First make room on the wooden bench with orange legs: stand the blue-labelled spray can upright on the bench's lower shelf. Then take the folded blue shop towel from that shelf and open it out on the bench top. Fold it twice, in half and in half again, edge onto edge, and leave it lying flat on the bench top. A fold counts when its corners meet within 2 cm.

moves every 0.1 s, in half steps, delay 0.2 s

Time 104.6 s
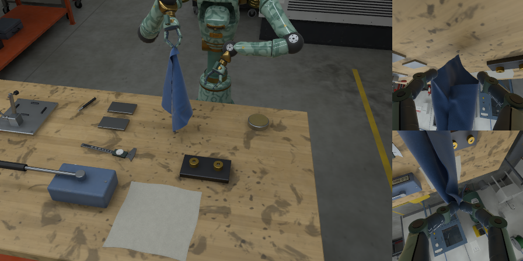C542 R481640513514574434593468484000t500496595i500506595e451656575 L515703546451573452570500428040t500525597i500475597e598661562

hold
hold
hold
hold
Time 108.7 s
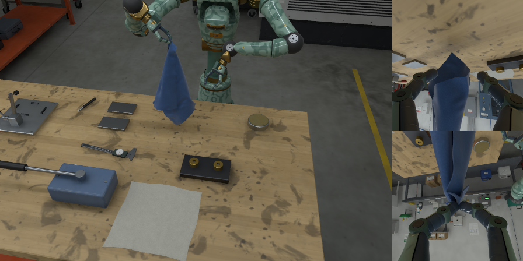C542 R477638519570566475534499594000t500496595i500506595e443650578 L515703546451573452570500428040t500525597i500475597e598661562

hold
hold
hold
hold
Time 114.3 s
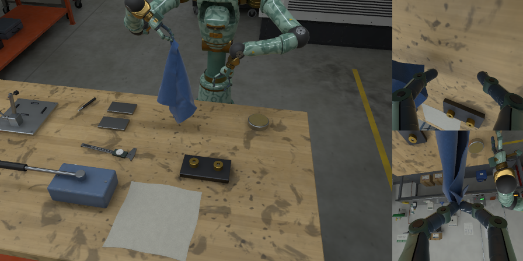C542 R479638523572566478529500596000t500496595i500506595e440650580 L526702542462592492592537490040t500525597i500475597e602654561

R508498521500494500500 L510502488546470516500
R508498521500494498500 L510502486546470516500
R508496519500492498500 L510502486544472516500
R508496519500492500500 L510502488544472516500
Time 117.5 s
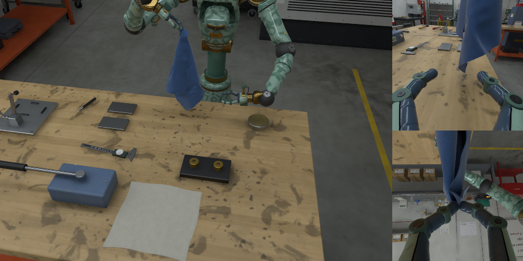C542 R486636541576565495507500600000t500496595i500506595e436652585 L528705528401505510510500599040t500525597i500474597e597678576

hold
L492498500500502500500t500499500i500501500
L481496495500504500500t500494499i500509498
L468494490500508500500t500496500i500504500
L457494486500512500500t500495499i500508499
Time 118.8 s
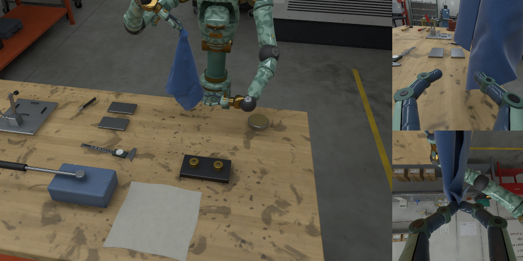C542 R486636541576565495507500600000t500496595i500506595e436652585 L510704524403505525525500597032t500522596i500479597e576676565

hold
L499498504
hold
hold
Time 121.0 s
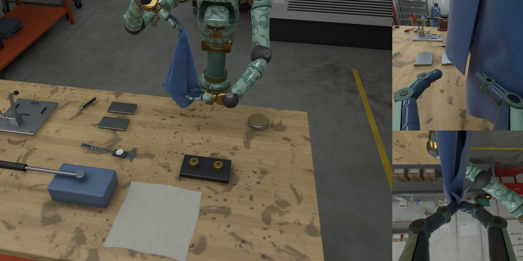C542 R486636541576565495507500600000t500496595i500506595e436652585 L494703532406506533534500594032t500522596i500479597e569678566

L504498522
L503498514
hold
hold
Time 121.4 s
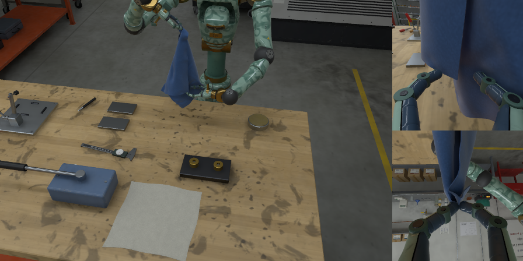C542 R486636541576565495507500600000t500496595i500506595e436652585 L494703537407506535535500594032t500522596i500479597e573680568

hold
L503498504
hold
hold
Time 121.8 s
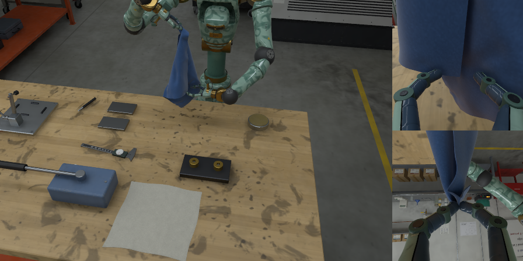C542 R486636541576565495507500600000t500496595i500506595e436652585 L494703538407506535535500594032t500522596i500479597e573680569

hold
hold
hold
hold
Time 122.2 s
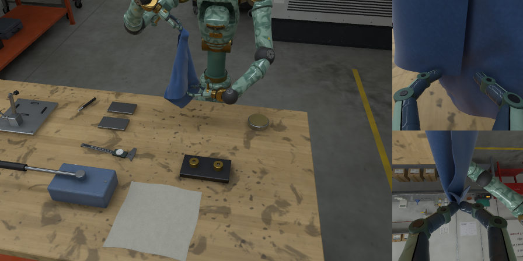C542 R486636541576565495507500600000t500496595i500506595e436652585 L494703538407506535535500594032t500522596i500479597e574680569

hold
hold
hold
hold
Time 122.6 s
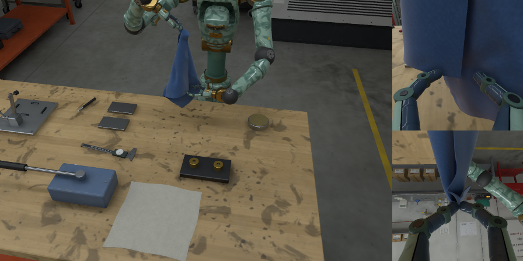C542 R486636541576565495507500600000t500496595i500506595e436652585 L494703538407506535535500594032t500522596i500479597e574680569

hold
hold
hold
hold
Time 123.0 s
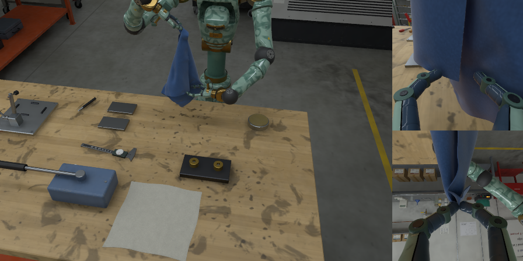C542 R486636541576565495507500600000t500496595i500506595e436652585 L494703538407506535535500594032t500522596i500479597e574680569

hold
hold
hold
hold
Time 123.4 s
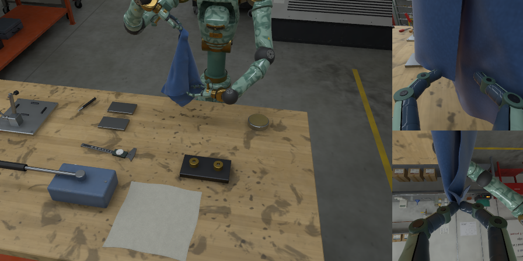C542 R486636541576565495507500600000t500496595i500506595e436652585 L494703538407506535535500594032t500522596i500479597e574680569

hold
hold
hold
hold
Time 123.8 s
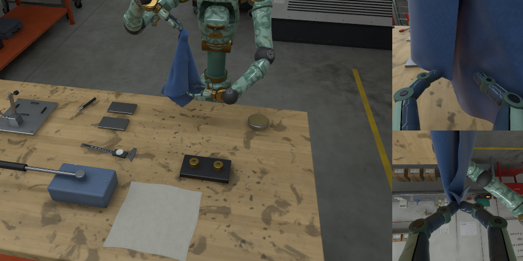C542 R486636541576565495507500600000t500496595i500506595e436652585 L494703538407506535535500594032t500522596i500479597e574680569

hold
hold
hold
hold
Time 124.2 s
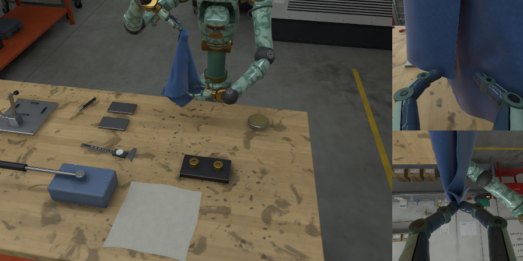C542 R486636541576565495507500600000t500496595i500506595e436652585 L494703538407506535535500594032t500522596i500479597e574680569

hold
hold
hold
hold
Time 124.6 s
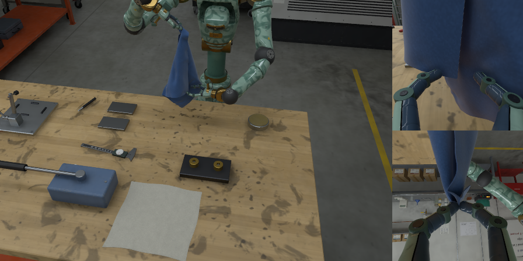C542 R486636541576565495507500600000t500496595i500506595e436652585 L494703538407506535535500594032t500522596i500479597e574680569

hold
hold
hold
hold
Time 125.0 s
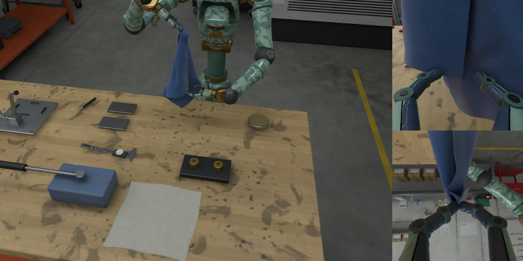C542 R486636541576565495507500600000t500496595i500506595e436652585 L494703538407506535535500594032t500522596i500479597e574680569

hold
L499498504500496500500
L497498505500490502500
L493498507500482502500e514508512
L489496508498476500500
L488496510500472500500
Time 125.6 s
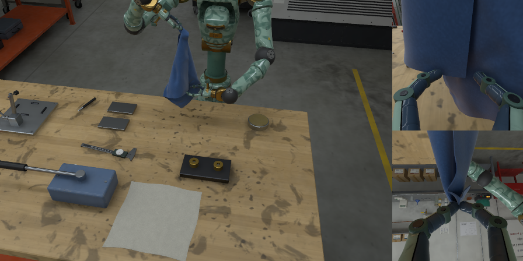C542 R486636541576565495507500600000t500496595i500506595e436652585 L494703538405505532532500595032t500522596i500479597e574681570

L486496511500468500500
L486496511500468500500
L487496508500472500500
L491496508500480502500
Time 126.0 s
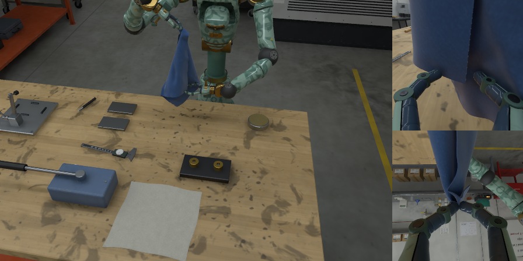C542 R486636541576565495507500600000t500496595i500506595e436652585 L490702539401505512512500599032t500522596i500479597e579684575

L495496505500486502500
hold
hold
hold
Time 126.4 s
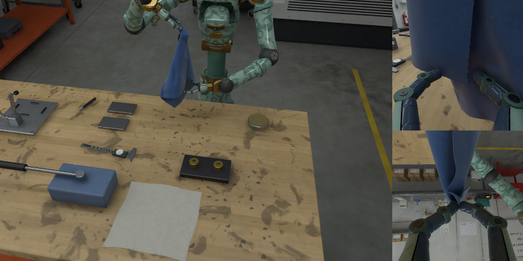C542 R486636541576565495507500600000t500496595i500506595e436652585 L488702540400505496496500600032t500522596i500479597e581687579

hold
L501498504
hold
hold
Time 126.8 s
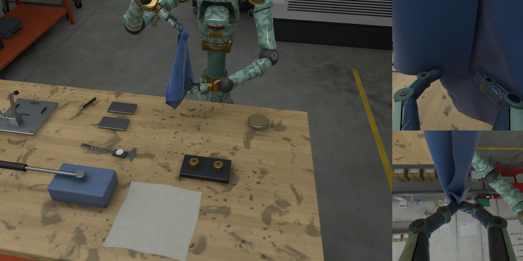C542 R486636541576565495507500600000t500496595i500506595e436652585 L488702540400505495495500600032t500522596i500479597e581687579

hold
hold
hold
hold
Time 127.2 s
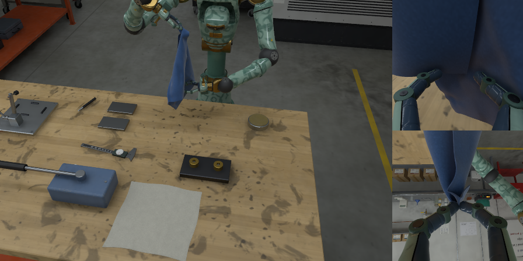C542 R486636541576565495507500600000t500496595i500506595e436652585 L488702540400505495495500600032t500522596i500479597e581687580

hold
hold
hold
hold
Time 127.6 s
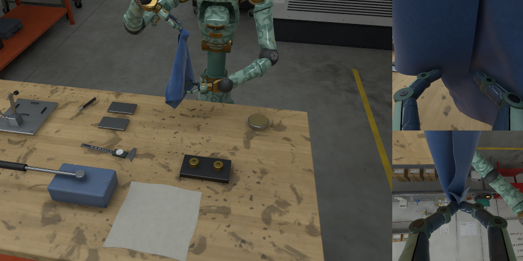C542 R486636541576565495507500600000t500496595i500506595e436652585 L488702540400505495495500600032t500522596i500479597e581687580

hold
hold
hold
R504498501 L504498501t500499500i500501500
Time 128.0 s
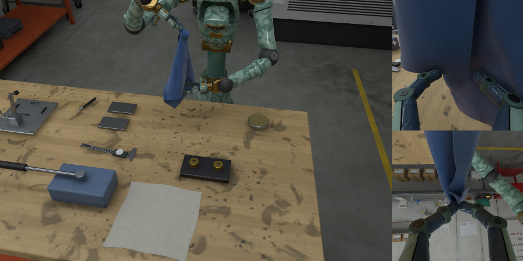C542 R486636541576565495507500600000t500496595i500506595e436652585 L488702540400505495495500600032t500522596i500479597e581687580

R514498497 L516498497498500498500t500495500i500505500
R527498493 L531498492
R548498483498500498500 L556498483499500496500t500495500i500505500
R567498475498502498500 L577496476501502494500
R576498472500502500500 L590496471501502494500t500492498i500511497e553474492
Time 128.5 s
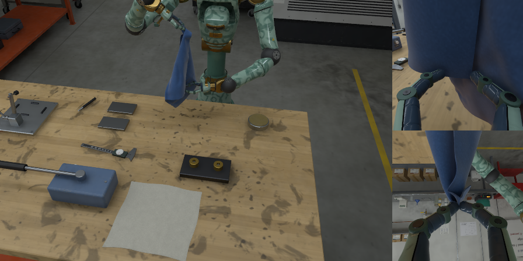C542 R490636540576565495507500600000t500496595i500506595e437652584 L492702539400506495495501600024t500518596i500483597e583686580

R580498471500502500500 L594496470501502494500t500487495i500518492e551472492
R580498469 L594496470499504494500t500497499i500504499e546472495
R578498471500502500500 L594496470499504494500t500504502i500494503
R576498472 L592496471501502494500
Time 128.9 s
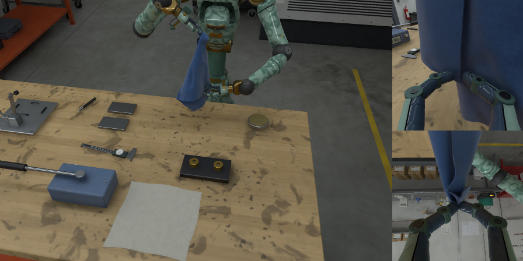C542 R506636533576564494508500600000t500496595i500506595e446651576 L512702532401511497497500600001t500508594i500495593e594681579

R572500472500502500500 L590496471500502492500
R553506478500504500500 L581494475500504488500
R526514487498504500500 L565492480499506482500
R490526500498506502500 L546492487499508474500
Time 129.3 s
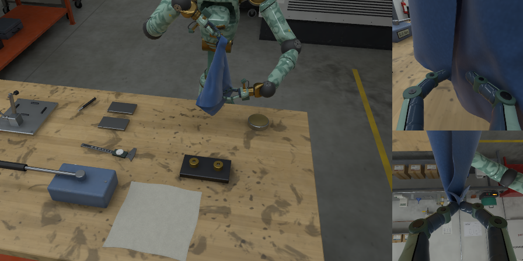C542 R522636526576565493509500600000t500496595i500506595e457649568 L532701526401517499499500600016t500514596i500487597e603676579

R459536510501508504500 L529492495498508470500
R440546515501508504500 L512494500498508468500
R432556519501510504500 L500498502496506470500
R428566519501512504500 L489502504497506474500e498478478
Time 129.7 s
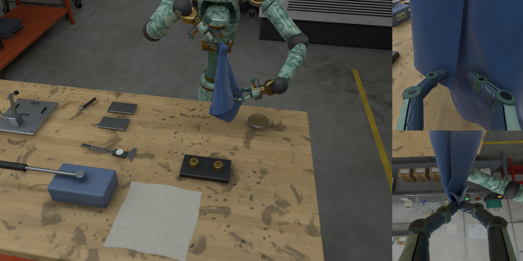C542 R519643526574566489514500599000t500496595i500506595e457652570 L541700523407535504505501600017t500514596i500486597e608669577

R425574522501514504500 L479504506498506478500e492484477
R423578523501516504500 L473506507496504480500e488490478
R425580522503516504500 L471508507496504480500
R425580522503514504500 L471508507498504480500
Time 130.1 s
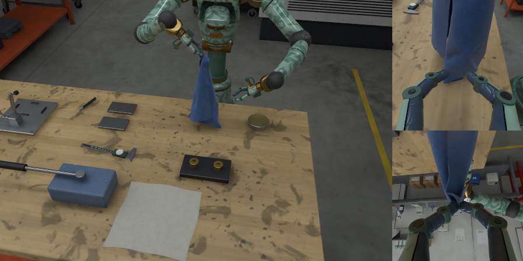C542 R503658529571568482524500597000t500496595i500506595e445660581 L539702523415552508509501600017t500514596i500486597e609664573

R424580520501514506500 L473508507498504480500
R424578520501514506500 L473508507496504480500
R425578522501516504500 L473508507497504482500
R425580522501516504500 L473508507497504482500
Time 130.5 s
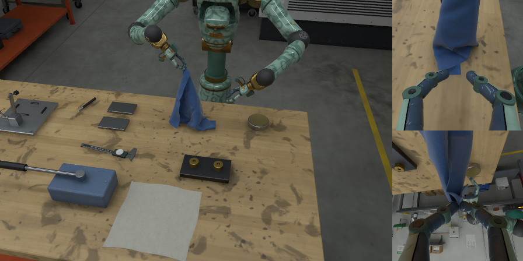C542 R486676533566571476534500594000t500496595i500506595e436666597 L533704524424564509512501599017t500514596i500486597e606662569

R426580520501514504500 L471508507498504480500
R428576519503514504500 L469510508498504480500
R432572519503516504500 L467514508497504482500
R439564520501516504500 L461518509497502484500
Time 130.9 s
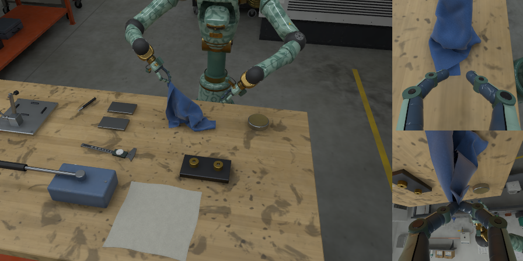C542 R470693537561573469545500589000t500496595i500506595e431668610 L526706525434575510516501599017t500514596i500486597e601661564

R444556518501514504500 L455524510497502486500
R448550518501514504500 L449528511498500488500
R450548517503514504500 L447530510498500490500
R454544515502514502500 L449530511498500490500
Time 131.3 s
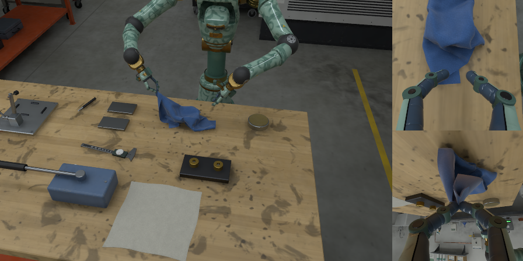C542 R457707540556575464554500584000t500496595i500506595e429669618 L517711527443582510518500598017t500514596i500486597e593662560

R458540514500512502500 L455526510498500490500
R470532512500510502500 L467518508499500492500
R481520510500506502500 L479512506
R493508505500504502500 L491506506498500498500
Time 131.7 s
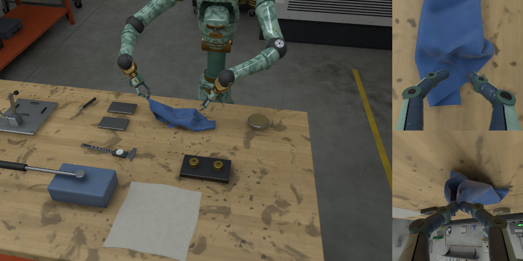C542 R446716543551576459562501578000t500496595i500506595e429670622 L507718529450586509517500598017t500514596i500486597e582665558

hold
R502498502500500500500 L502498502500500500500
hold
hold
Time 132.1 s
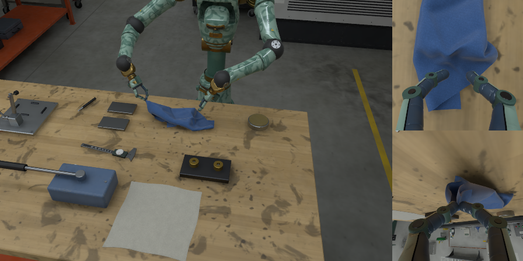C542 R444718543549577458564501577000t500496595i500506595e429670623 L505719529451587508517501598017t500514596i500486597e579666557

hold
hold
R504496501
hold
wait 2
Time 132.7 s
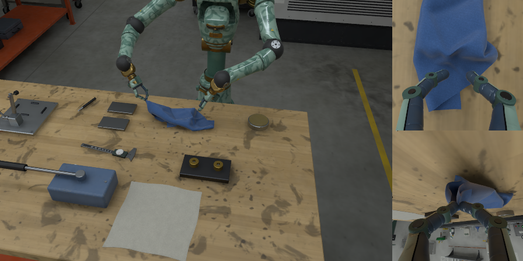C542 R445718543549576458564501577000t500496595i500506595e429670623 L504719529451587508518500598017t500514596i500486597e578666557

L501500508500492500500t500509500i500491500
L498502513500482498500
L496504521501468496500e507500503
R502498502 L493506528501458496500
L493506530501454496500
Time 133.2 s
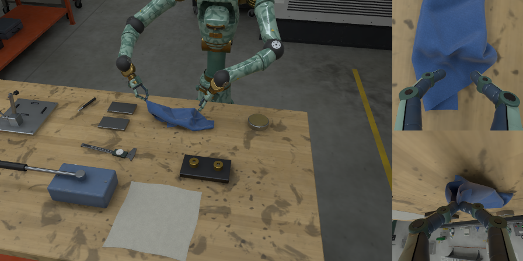C542 R445718543549576459564501577000t500496595i500506595e429670623 L504719530451587505511500599028t500520597i500481597e579666558

L491508530501452496500
L491508530501450496500
L492506532503450495500
L492506532503450495500
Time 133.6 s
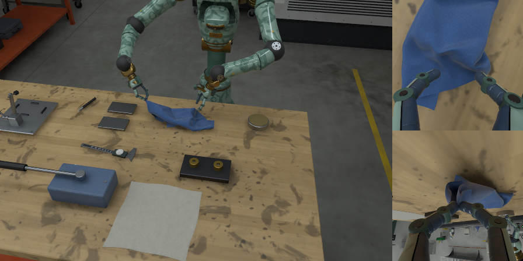C542 R445718543549576459564501577000t500496595i500506595e430670623 L502721535455589491478499598034t500523597i500478597e580669560

L491508530501452496500
L493514528501458496500
L493520526501466496500e476520515
L495532519500480498500
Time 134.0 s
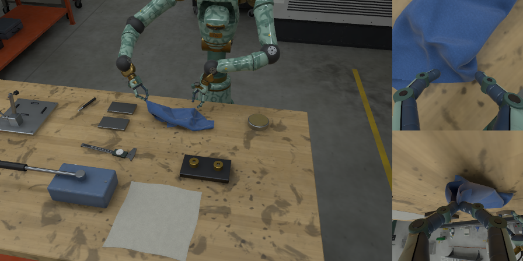C542 R445718543549576459564501577000t500496595i500506595e430670623 L500723541464590477445499583035t500523597i500477597e577675564

L497542515500492498500
L498538511
L500530508
L503520504
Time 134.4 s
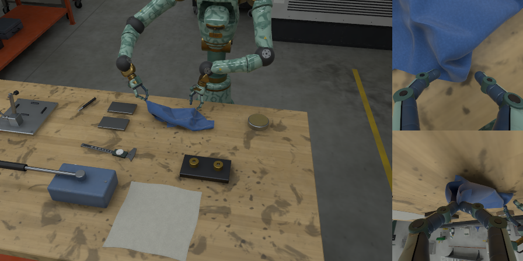C542 R445718543549576459564501577000t500496595i500506595e430670622 L498730545470591472432500573035t500523597i500477597e573680568

L502512502
hold
L502500502
hold
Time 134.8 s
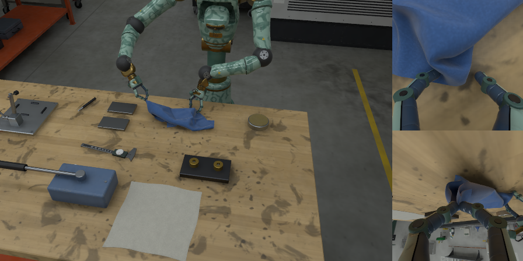C542 R445718543549576459564501577000t500496595i500506595e430670622 L498735546471591472432500573035t500523597i500477597e571681570

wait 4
L502500500
hold
L502498502
hold
Lt500495500i500505500
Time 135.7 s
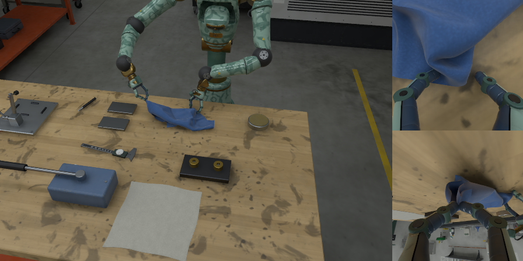C542 R445718543549576459564501577000t500496595i500506595e430670622 L498735546470591472432500573034t500523597i500478597e571681570

hold
Lt500495500i500506500
Lt500495500i500506500
Lt500495500i500506500
Lt500495500i500506500
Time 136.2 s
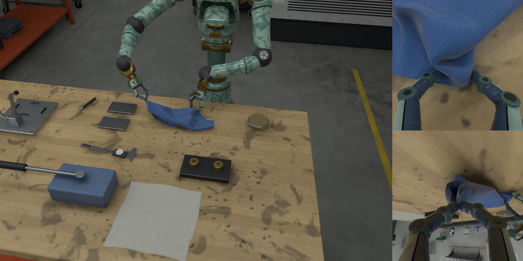C542 R445718543549576459564501577000t500496595i500506595e430670622 L498735546470591472432500573025t500518597i500482597e571681570

Lt500495500i500506500
Lt500495500i500506500
Lt500495500i500506500
Lt500495500i500506500
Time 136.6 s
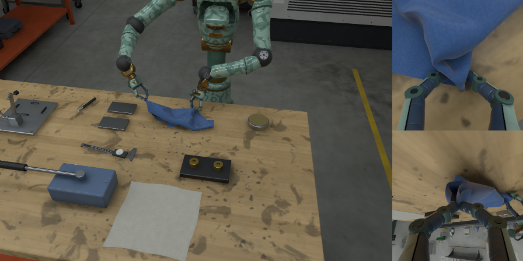C542 R445718543549576459564501577000t500496595i500506595e430670622 L498735546470591472432500573012t500512597i500489597e571681570

Lt500494500i500507500
Lt500494500i500507500
Lt500494500i500507499
Lt500493499i500508498
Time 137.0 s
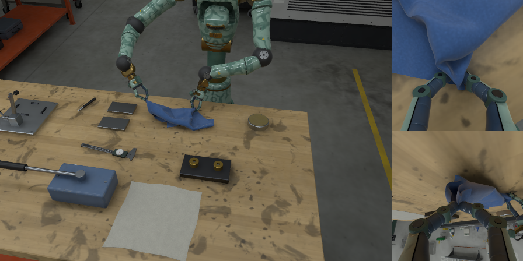C542 R445718543549576459564501577000t500496595i500506595e430670622 L498735546470591472432500573001t500506597i500495598e571681570

Lt500494499i500505498
Lt500490495i500514493
Lt500485491i500522487
Lt500482489i500527483
Li500527483
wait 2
R503496506 L503490504
R503494507 L503478507
R505492513500498500500 L502462512t500486492i500521488
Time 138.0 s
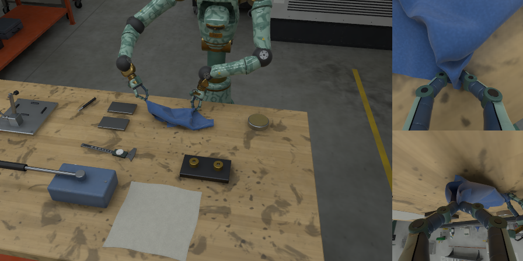C542 R445718543549576458564501577000t500496595i500506595e430670622 L498735546470591472432500573000t500505598i500495599e571681570

R506490519 L503450518e512488488
R506490523502496500500 L507450525500510500500i500522488e515484485
R505490528 L508456533502520500500i500522487
R508492531500496502500 L510470543502532500500t500485492
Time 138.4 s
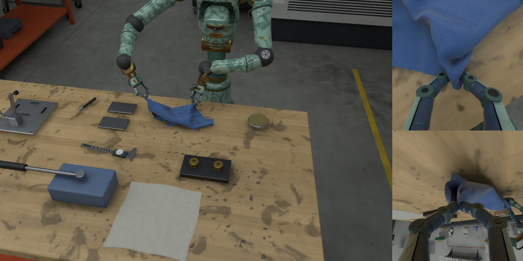C542 R445717546550576459563500578000t500496595i500506595e428669625 L498728548470591472432500573000t500505598i500495599e573680568

R508492533500496502500e486478521 L510480551500544500500i500523486
R509492535502494502500 L510484555500550498500
R509494535502494502500 L512486555502550498500
R511494535500496502500 L512486555502550498500t500485492i500524486e512482488
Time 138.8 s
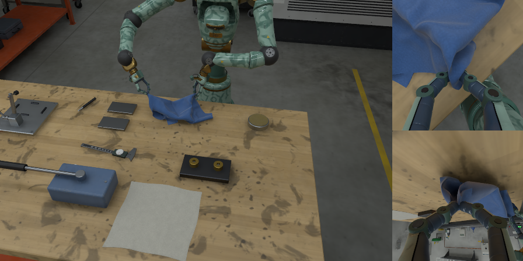C542 R446716552550577461561500579000t500496595i500506595e426665629 L500721557465592480450500587000t500504597i500495599e578677566

R511492535500496502500 L510486555500550498500t500484491i500524485e507480484
R508492533500494502500 L510488553500548498500
R508494531 L511488549502544500500i500525484
R507496525500496500500 L509490537502534500500
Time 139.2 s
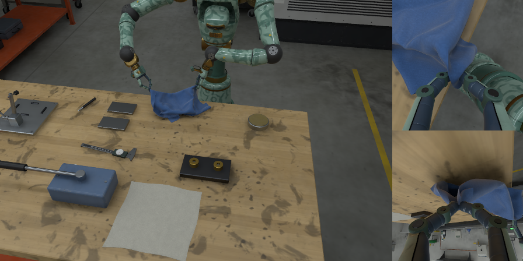C542 R447715558551578464558500581000t500496595i500506595e423660634 L501719567462592493481500598000t500504597i500495599e580674564

R505496517 L507494525500522500500
L503496514500512500500t500483490i500526483
hold
hold
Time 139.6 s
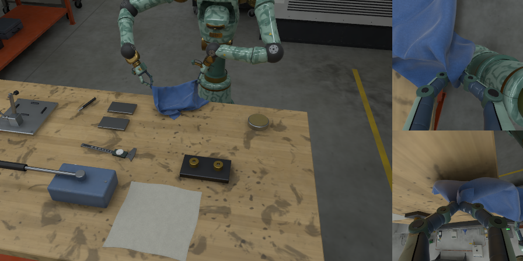C542 R448714564552578466555500583000t500496595i500506595e422656637 L503717577463593505512500599000t500504597i500495599e581672563

hold
hold
R509484504500496502500 L510490498501502504500
R517468505503492504500 L522478496501504508500
R527446505503484506500 L535460491504508511500
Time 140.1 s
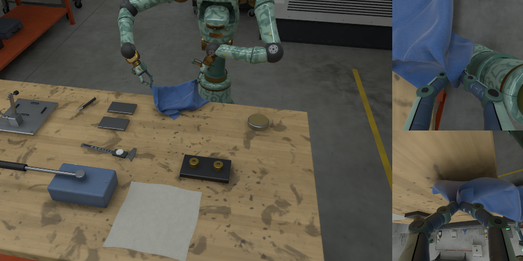C542 R448714564552578466555500583000t500496595i500506595e422656637 L503717577463593505513500599000t500504597i500495599e580672562

R536426506501478506500 L546446485505510515500
R542414508501476506500 L554440482506512519500
R544408508501474506500 L556436483506514521500
R544408508501472506500 L556434483506514521500
